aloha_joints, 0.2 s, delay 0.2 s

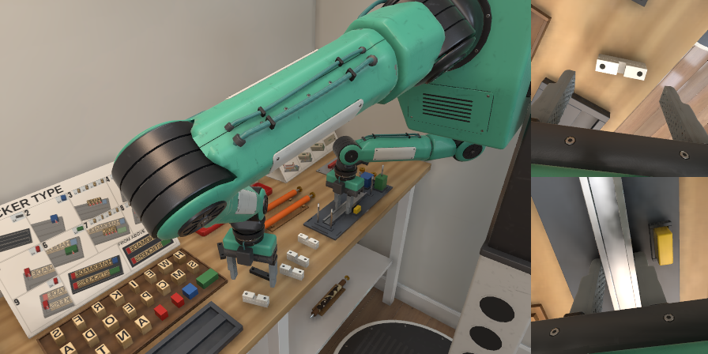R joints 4 16 -48 104 13 -95 140, 353 -67 23, 0 -2 -100, -100 1 0, 30. L joints 43 74 -96 119 48 -54 -6, 324 385 82, 0 -1 -100, -91 -42 0, 86. Torso joints 851. Base. Camera -131 801 694, 60 -63 -49, -74 -67 -5
[0.758, 1.294, -1.676, 2.071, 0.843, -0.950, -0.107, 0.78, 0.062, 0.276, -0.839, 1.815, 0.219, -1.656, 2.444, 0.27, 0.851, 0.000, 0.000, 0.000]

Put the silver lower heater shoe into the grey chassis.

[0.758, 1.294, -1.676, 2.071, 0.843, -0.950, -0.107, 0.78, 0.063, 0.275, -0.840, 1.814, 0.219, -1.658, 2.444, 0.41, 0.851, 0.000, 0.000, 0.000]
